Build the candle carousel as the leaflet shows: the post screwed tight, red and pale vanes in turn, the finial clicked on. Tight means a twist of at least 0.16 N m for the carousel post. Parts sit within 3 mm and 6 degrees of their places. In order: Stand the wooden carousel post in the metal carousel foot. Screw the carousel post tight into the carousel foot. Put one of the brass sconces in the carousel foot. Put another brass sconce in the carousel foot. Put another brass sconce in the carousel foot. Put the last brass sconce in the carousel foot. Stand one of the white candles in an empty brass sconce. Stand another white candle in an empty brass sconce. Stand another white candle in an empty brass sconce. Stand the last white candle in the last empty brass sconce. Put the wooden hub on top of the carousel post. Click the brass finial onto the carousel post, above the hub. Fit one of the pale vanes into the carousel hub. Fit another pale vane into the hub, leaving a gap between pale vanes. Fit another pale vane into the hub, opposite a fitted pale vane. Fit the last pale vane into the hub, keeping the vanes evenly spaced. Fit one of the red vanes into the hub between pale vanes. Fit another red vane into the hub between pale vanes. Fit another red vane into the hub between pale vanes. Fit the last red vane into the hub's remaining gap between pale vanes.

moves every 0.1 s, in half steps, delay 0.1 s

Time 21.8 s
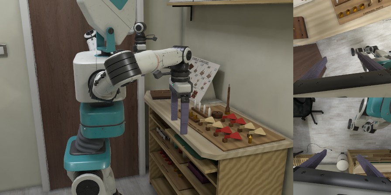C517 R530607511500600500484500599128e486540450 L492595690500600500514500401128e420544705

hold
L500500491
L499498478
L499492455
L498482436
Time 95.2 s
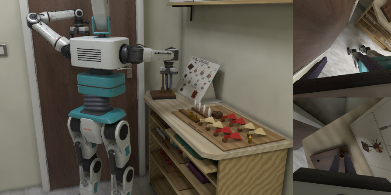C517 R542652806501600501595499467017e541574729 L383576787500600501589500454128e318520752

R500502500
hold
R500502500500500500515
hold
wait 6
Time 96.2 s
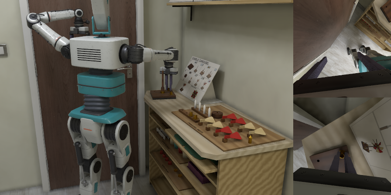C517 R542653805501600501595499467032e541574730 L383576787500600501589500454128e318520752

hold
hold
R500484500
R500464500
R503440494
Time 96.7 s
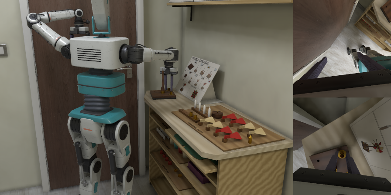C517 R542651805501600501595499467032e541574729 L383576787500600501589500454128e318520752

R509422482498498501505
R517412459499492503500
R526416434501486502500
R535436404500482500500
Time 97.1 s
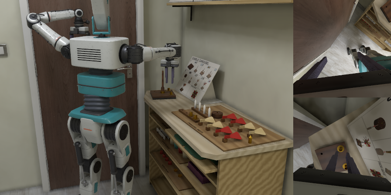C517 R544635801501600501595500470032e546566724 L383576787500600501589500454128e318520752

R539458382498476501497
R540476370496474502500
R537490365496474502500
R530502364498474501500e526498371
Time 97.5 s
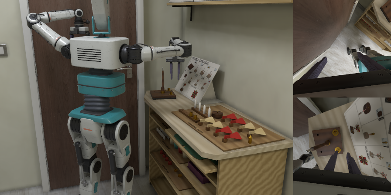C517 R553625777501600502599499486034e559562700 L383576787500600500589500454128e318520752

R523508363498474501500
R523512363496474502500
R524516363496474502500
R524518363496474502500
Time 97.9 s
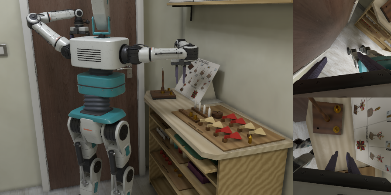C517 R560626744501600502600499508034e562563663 L383576787500600501589500454128e318520751

R521518360496474500500
R515522358497474499500
R512524356498474501500
R509526359496474502500e422506383 Le501500502
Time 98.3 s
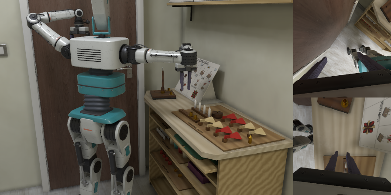C517 R563630717501600501597499525034e554564641 L383576787500600500589500454128e318520751

R506530366496476502500e414508398
R501536370498476501500e409502410
R497538375498478501500e409494422
R497536393498484501500e422494442
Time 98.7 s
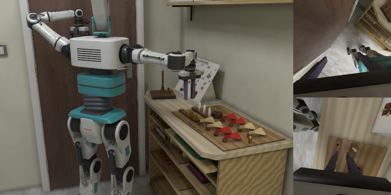C517 R565636687500600501590500543034e535565617 L383576787500600501589500454128e318520752

R501534416497490499500e441496461
R503530446497494499500e466498479
R501522472e484500491
R501512488
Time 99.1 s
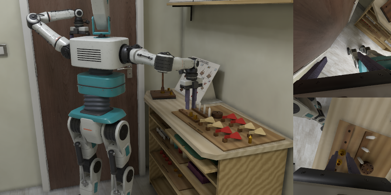C517 R565644668500600500586500551034e521565607 L383576787500600501589500454128e318520752

hold
hold
hold
R501500502
R502502504
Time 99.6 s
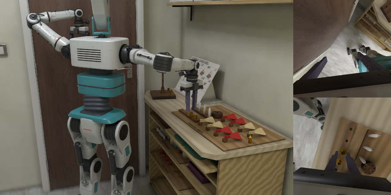C517 R565645667500600499586500551034e521565607 L383576787500600501589500454128e318520752

R505508504
R505514504
R502520504
R499524503
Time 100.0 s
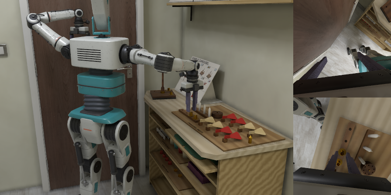C517 R566647668500600499586500551034e522565608 L383576787500600501589500454128e318520752

R498522501
R498518501
R500512500
R500506500
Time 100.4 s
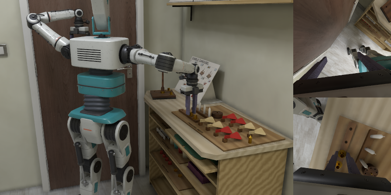C517 R565652668500600499586500551034e524565608 L383576787500600501589500454128e318520752

hold
hold
R500500500502500499466
hold
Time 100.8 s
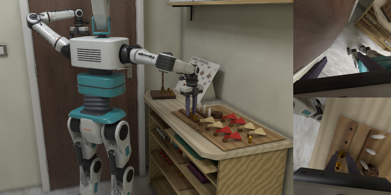C517 R565653668500600500586500551034e524565609 L383576787500600501589500454128e318520752

R500500500500500500500
hold
hold
hold
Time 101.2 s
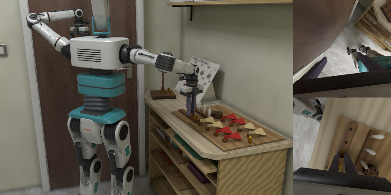C517 R565653668500600500586500551017e523565608 L383576787500600501589500454128e318520752

hold
hold
R500484500e495506498
R497466504
R490448515
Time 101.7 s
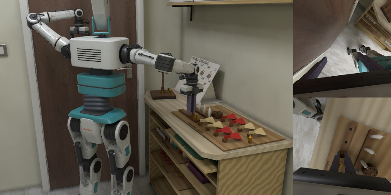C517 R565650668500600500586500551017e523565608 L383576787500600501589500454128e318520752

R477436533
R457438564e526502515
R439450594e554508533
R434462610e577504552
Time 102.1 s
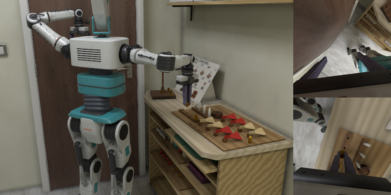C517 R556636682501600500586499551017e528565611 L383576787500600501589500454128e318520752

R436472613e590502572
R437478617e596500592
R436482618e596498612
R437486620
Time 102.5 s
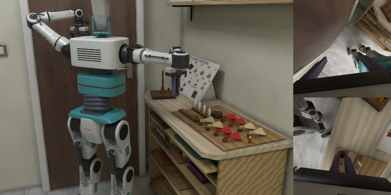C517 R544631704501600499586500551017e544565625 L383576787500600501589501454128e318520752

R438488619
R439490620
R440490622
R443492627
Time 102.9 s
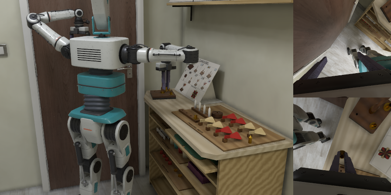C517 R528628733501600499586500551017e562564666 L383576787500600501589501454128e318520752

R447494630e503490650
R453498634
R458500635
R463502635
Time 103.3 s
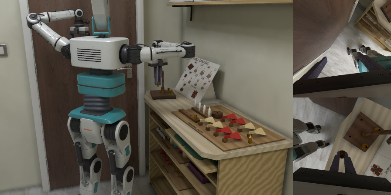C517 R518628758500600498586501551017e561562692 L383576787500600501589501454128e318520752

R467506635505500502500
R478518634
R490528627
R506538605
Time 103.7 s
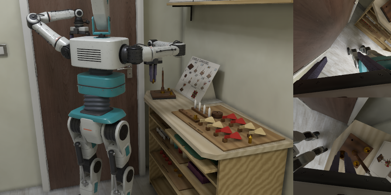C517 R510631790499600499586501551017e547564724 L383576787500600501589501454128e318520752

R522544579
R528538549
R525528525
R518514509
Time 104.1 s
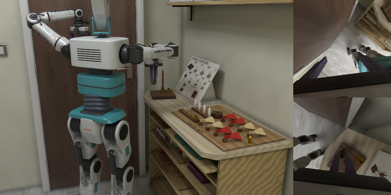C517 R513638802499600500586501551017e541567730 L383576787500600501589501454128e318520752

R508504502
hold
hold
R503508501
R501516502
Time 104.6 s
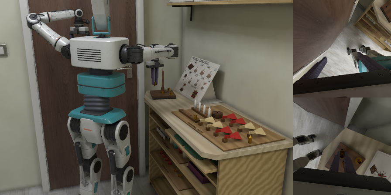C517 R515639803500600501586500551017e540568730 L383576787500600501589500454128e318520752

R499526503
R497530504499500498500
R497530504
R499526503
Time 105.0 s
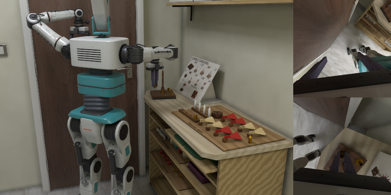C517 R514645803500600500586500551017e539571732 L383576787500600501589500454128e318520752

R500520500
R499512498
hold
hold
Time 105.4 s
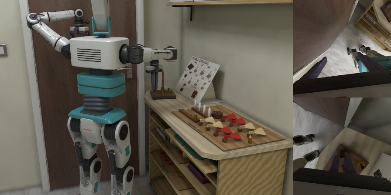C517 R514649803500600500586500551017e539573732 L383576787500600501589500454128e318520752

hold
R501500502
R501502502501500502500
R498508501
R498512501
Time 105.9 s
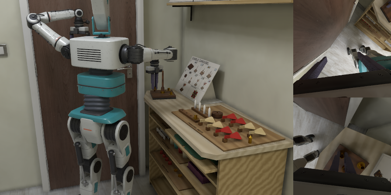C517 R514650804499600501586500551017e539573731 L383576787500600501589500454128e318520752

R500516500
R500516500
R500510500
hold
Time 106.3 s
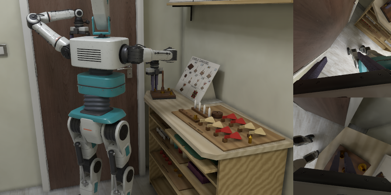C517 R514652804500600501586500551017e538575732 L383576787500600501589500454128e318520752

hold
R500502500500500500515
hold
hold
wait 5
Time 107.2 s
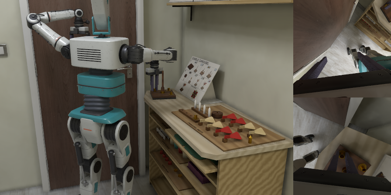C517 R514653804500600500586500551032e538575732 L383576787500600501589500454128e318520752

hold
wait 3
R501484502
R500466500
R496438497
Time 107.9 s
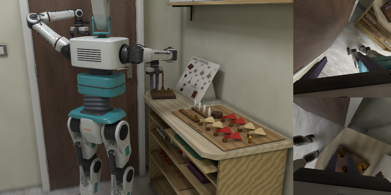C517 R514649804500600501586500551032e539573731 L383576787500600501589500454128e318520752

R494418492500498500505
R484410479500496500500
R478418458498492501500
R489440429497486499500e538464457
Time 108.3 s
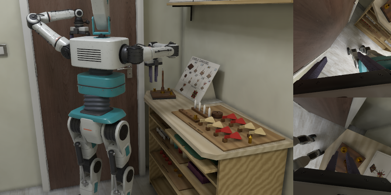C517 R511631799500600501584500554033e543565728 L383576787500600501589500454128e318520752

R503462403497482499500
R521480385498480501497
R536492375498478501500
R545500372498476501500
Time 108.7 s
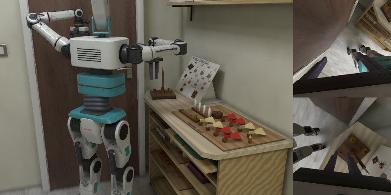C517 R514625779500600502576499565036e552561716 L383576787500600501589500454128e318520752

R550504372498476501500
R552508373496476500500
R556512371496476500500
R560516371496476502500
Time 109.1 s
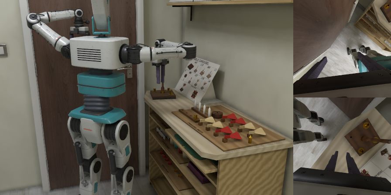C517 R525626751500600501563499577034e562563688 L383576787500600500589500454128e318520752

R563516371498476501500
R561514375497476499500
R560514378497476499500
R558514379497476499500
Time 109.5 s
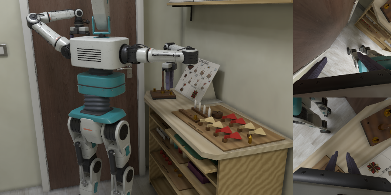C517 R540629720500600502546499589034e556564645 L383576787500600501589500454128e318520752

R557516377497476499500e425504372
R557516377497476499500e417506386
R558516379497478499500e412504402
R555520378497478499500e411498418
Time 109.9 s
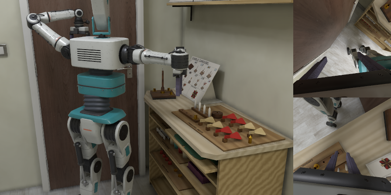C517 R553632694500600501530499595034e538565619 L383576787500600501589500454128e318520752

R553524377497478499500e413498433
R553526377497478499500e419498446
R547530380497480499500e428498459
R540532400499486498500e447498474
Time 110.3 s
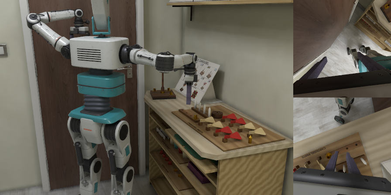C517 R564638667500600501514499599034e519565606 L383576787500600501589500454128e318520752

R529530423499492498500e467500486
R521526450497496499500e485500492
R513522473e496500497
R507512487e496502500
